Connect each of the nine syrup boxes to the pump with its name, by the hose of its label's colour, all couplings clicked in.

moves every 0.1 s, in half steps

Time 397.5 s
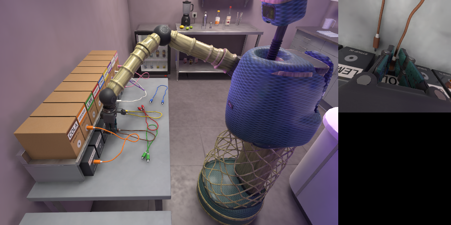C538 R418682444490600500503500400015e488572531

R501500502
R503500503
hold
hold
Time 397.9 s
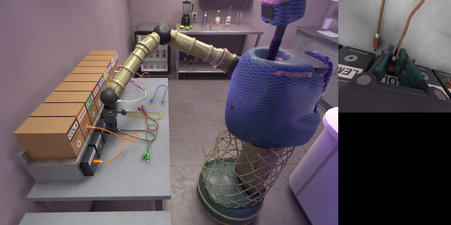C538 R418683444488599500503500400015e489571532

R501498502500502500513
hold
hold
R502500499
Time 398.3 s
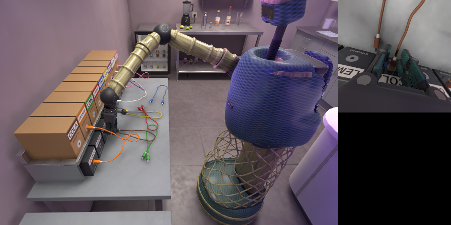C538 R418682445488599500502500400028e489571532

hold
hold
R502500499
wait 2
R509470503e508482512
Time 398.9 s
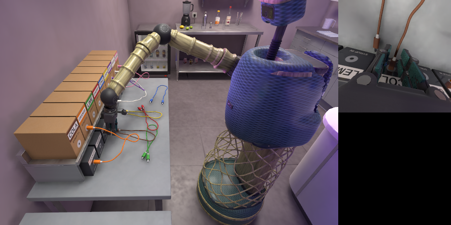C538 R418682445488599500502500400028e489571531

R521448512500500500516e517466526
R525468540e516470545
R523508566e512486557
R515528567e509496554
